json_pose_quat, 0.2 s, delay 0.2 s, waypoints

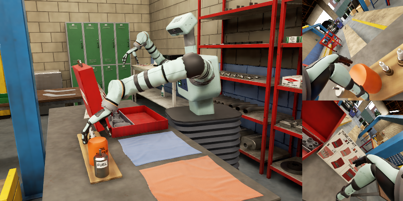R 348 -439 336, 0 0 -100, 100 0 0, 81, tips 13 -10 103, 18 89 104, 3 90 105. L 575 429 113, 0 0 -100, -93 -37 0, 81, tips 13 10 103, 18 -89 104, 3 -90 105. Base. Camera 518 1314 448, -17 -96 -22, -98 18 -3
{"right": {"position": [0.348, -0.439, 0.336], "rotation": [0.002, -0.707, -0.707, -0.001], "gripper": 0.081, "thumb": [0.013, -0.010, 0.103], "index": [0.018, 0.089, 0.104], "middle": [0.003, 0.090, 0.105]}, "left": {"position": [0.575, 0.429, 0.113], "rotation": [0.001, -0.827, 0.561, 0.001], "gripper": 0.081, "thumb": [0.013, 0.010, 0.103], "index": [0.018, -0.089, 0.104], "middle": [0.003, -0.090, 0.105]}, "base": [0.000, 0.000, 0.000]}

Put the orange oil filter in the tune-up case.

{"left": {"position": [0.575, 0.429, 0.087], "rotation": [0.001, -0.825, 0.565, 0.000]}, "base": [0.000, 0.000, -0.001]}
